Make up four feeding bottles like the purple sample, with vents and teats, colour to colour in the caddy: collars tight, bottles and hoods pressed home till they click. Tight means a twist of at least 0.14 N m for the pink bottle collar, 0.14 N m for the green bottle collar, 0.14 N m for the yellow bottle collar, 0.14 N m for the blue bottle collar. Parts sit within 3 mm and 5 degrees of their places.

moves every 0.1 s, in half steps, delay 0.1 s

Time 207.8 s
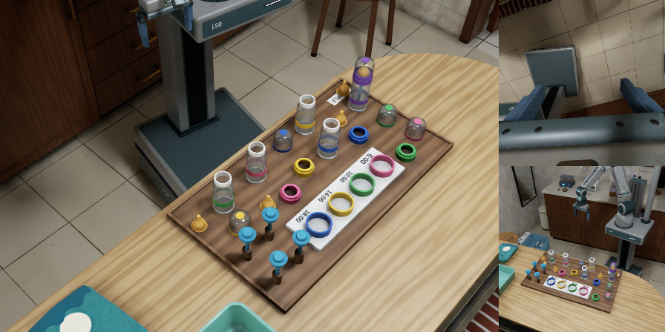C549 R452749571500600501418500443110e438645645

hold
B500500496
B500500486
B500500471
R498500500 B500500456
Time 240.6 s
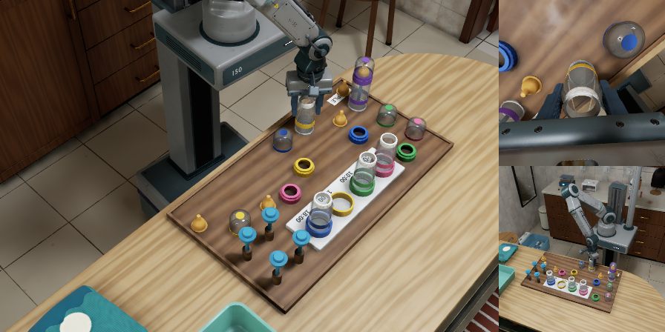C549 R540797554500600500401500489051e486670536

R503448496
R505432483
R511434461
R517454434
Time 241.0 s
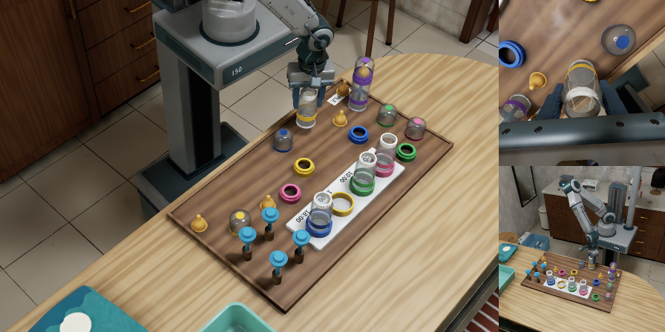C549 R540786552500600500401500489051e479663543

R523476413
R525490403
R525496401
R525500403
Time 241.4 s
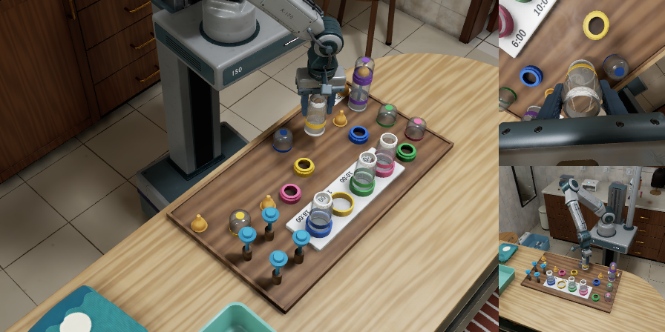C549 R545781533500600501401500489051e475670538

R525502403
R525504403
R525504403
R524508405
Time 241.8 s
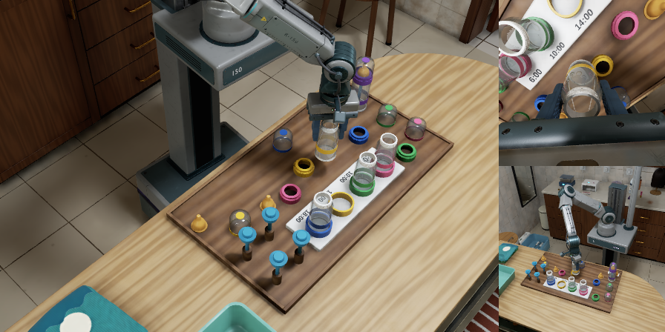C549 R551781512500600501401500489051e478679530

R526512407
R523516413
R521518424
R515520446
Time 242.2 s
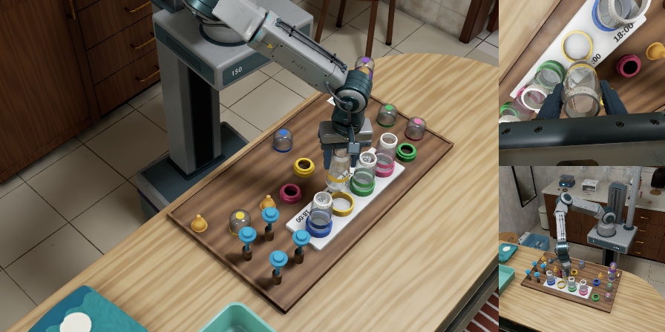C549 R556784492500600501401500489051e484690524

R508520467
R504512487
R501504496498500500500
R500498500
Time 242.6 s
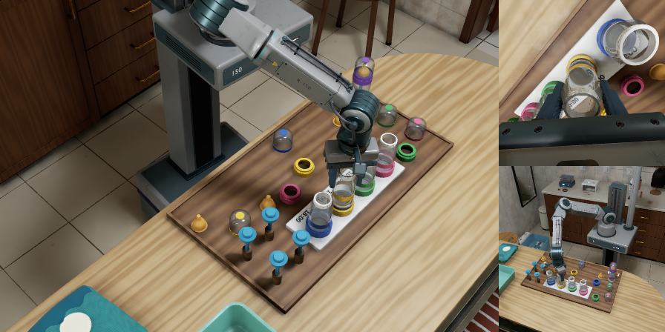C549 R558787486500600501401500489051e486693522

hold
hold
hold
R500510500
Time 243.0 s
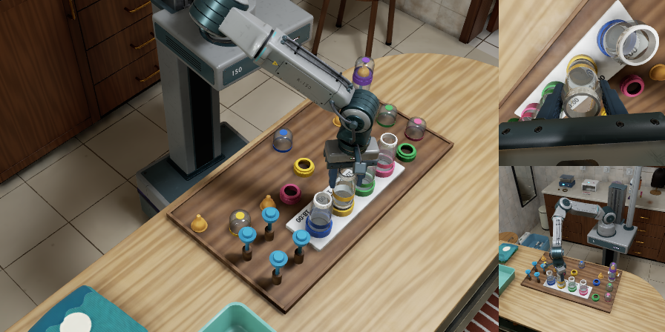C549 R558787486500600500401500489051e486693522

R500518500
R500522500
R500520500
R500518502
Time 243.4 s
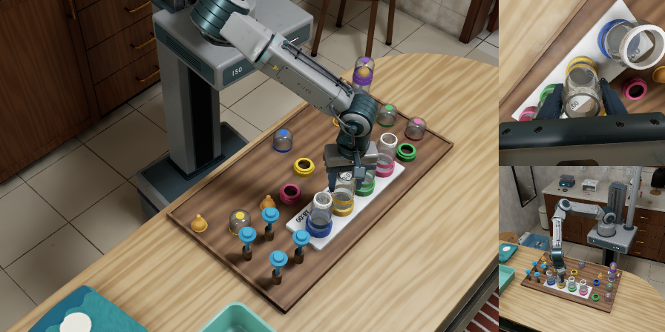C549 R558791486500600500401500489051e486696521

R500514500
hold
hold
R500500500500500500511
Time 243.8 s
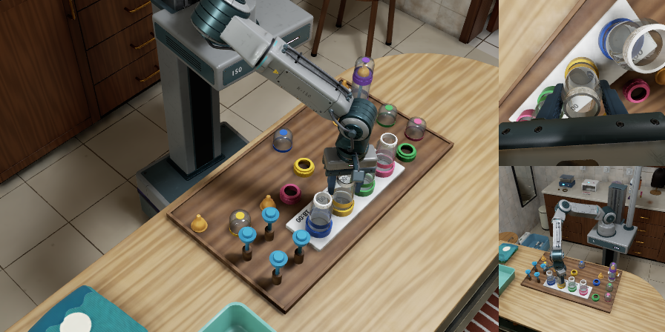C549 R558793486500600500401500489051e486697521

hold
hold
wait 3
R500474500
R500446500
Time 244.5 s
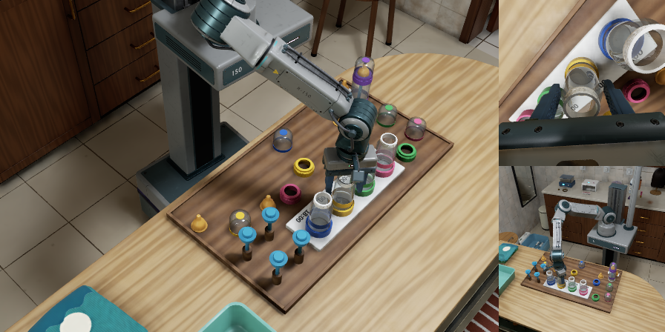C549 R558793486500600500401500489062e486695521

R500422502
R498410498
R490412486
R480428472500500500479
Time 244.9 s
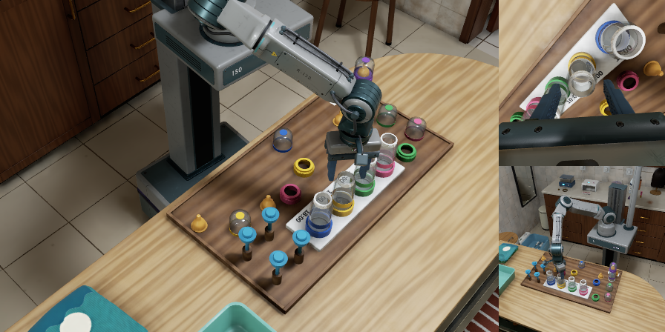C549 R558775486500600500401500489062e484687525

R462464449
R447498430
R442520421
R442528423
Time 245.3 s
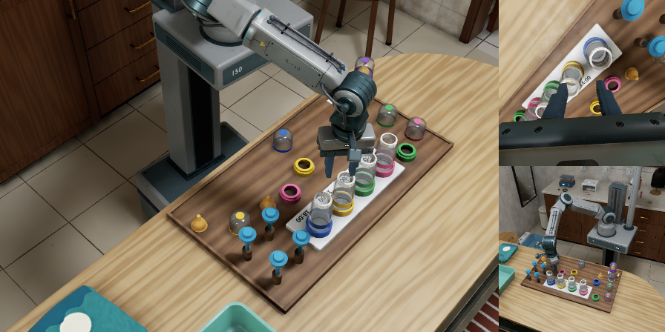C549 R549769474500600500401500489041e480690524

R444532425
R443536427
R451540433
R459540444
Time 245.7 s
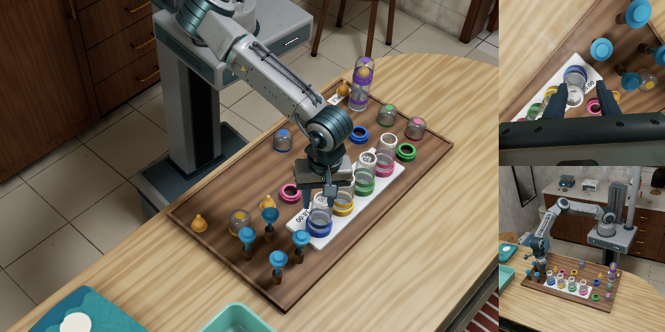C549 R537777457500600501401500489041e479700520

R474536463
R483528479
R493516491
hold
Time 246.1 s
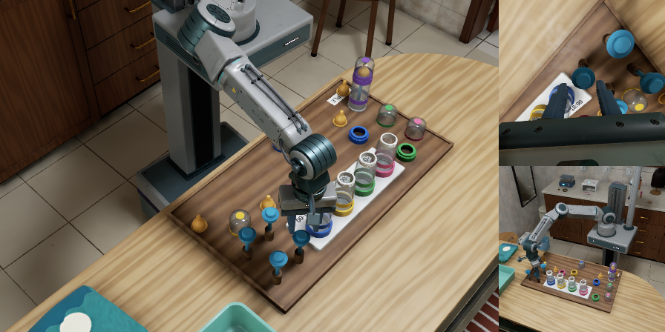C549 R532784450500600501401500489041e479706518

hold
hold
R500510500
R500520500500500500489
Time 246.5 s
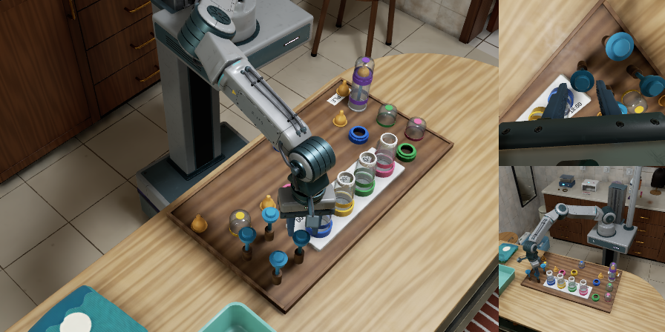C549 R532784450500600500401500489041e479706518

R500520500
R500514500
hold
R500502500
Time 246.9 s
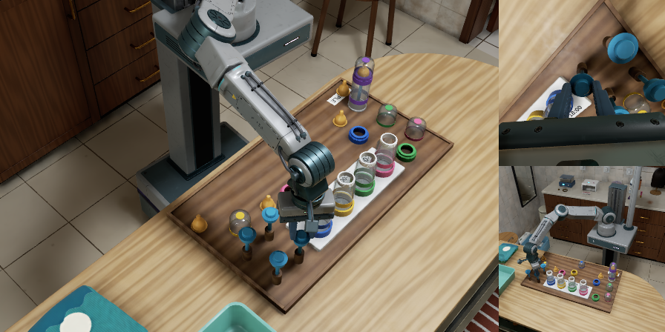C549 R532788450500600500401500489030e479708517

R500500500500500500482
hold
hold
hold
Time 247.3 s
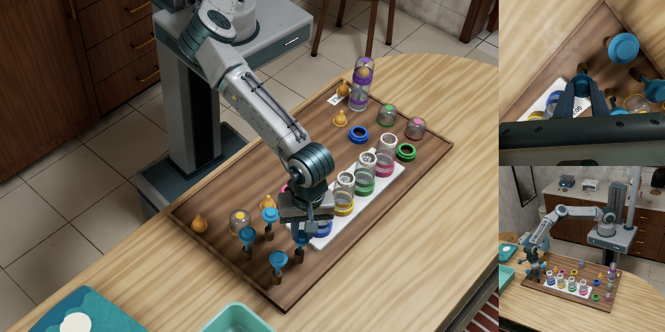C549 R532788450500600500401500489021e479708517

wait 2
R500474500
R500446500
R500420502
R502408502
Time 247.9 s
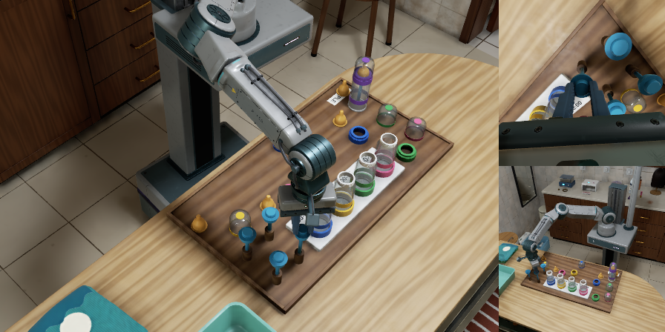C549 R532778450500600500401500489021e479703519

R506402511
R516406525
R525416543
R533424554
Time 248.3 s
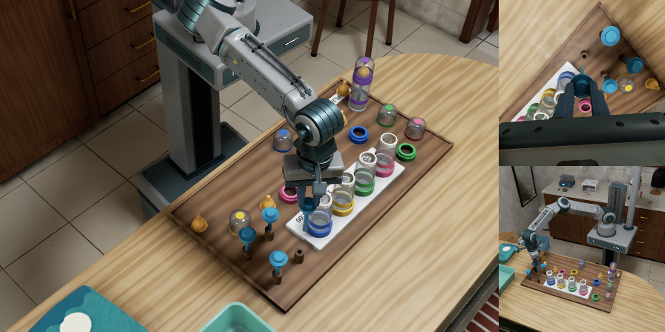C549 R535758455500600500401500489021e479692523

R538430563
R540444566
R531490554
R522540536
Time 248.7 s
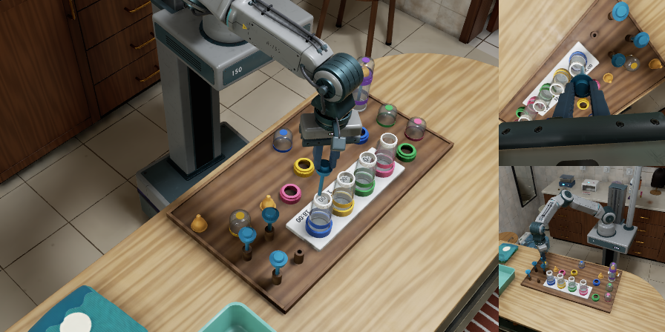C549 R542748468499600500401499489021e478682528

R511578516
R505592505
R502592502
R500582500
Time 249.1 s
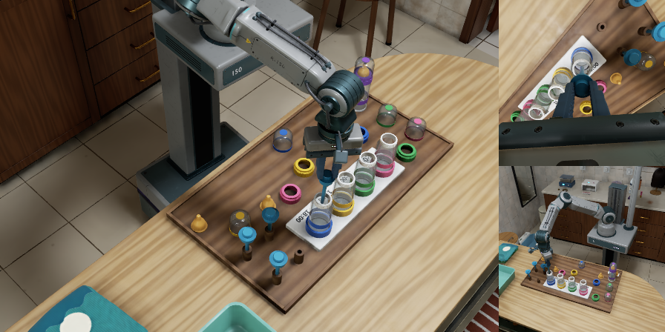C549 R544766471500600501401500489021e478688525

R500562500
R500540500
R500520500
hold
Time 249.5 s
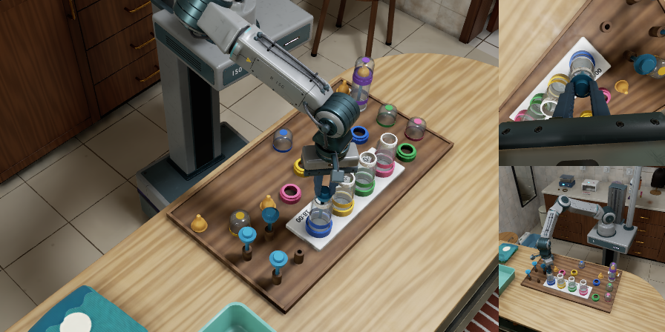C549 R544776471500600500401500489021e478693523

hold
hold
R498500500
R498504500
R500510500
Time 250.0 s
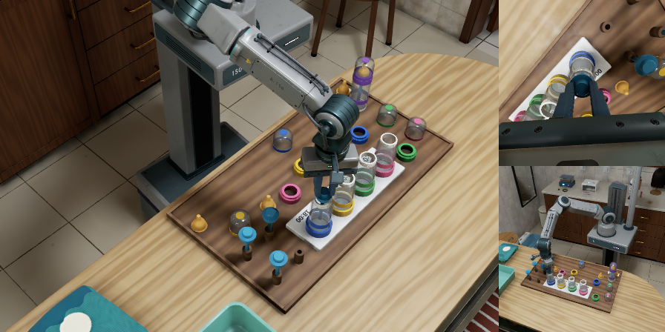C549 R544776470500600500401500489021e477693523

R500516500
R500516500
R500512500
R500506500
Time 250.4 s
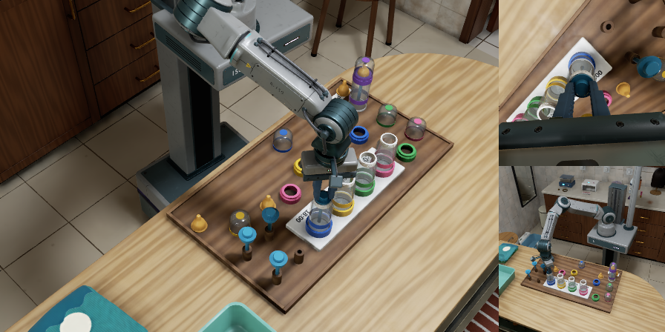C549 R544779470500600500401500489021e478694522

hold
hold
R500500500500500500511
hold
hold
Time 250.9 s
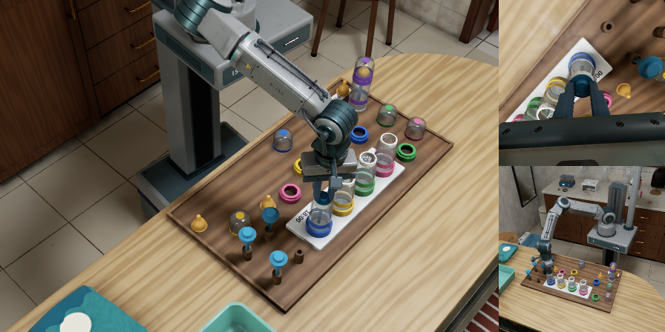C549 R544780470500600500401500489032e478695522

hold
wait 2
R498474500
R488448498
R457444493
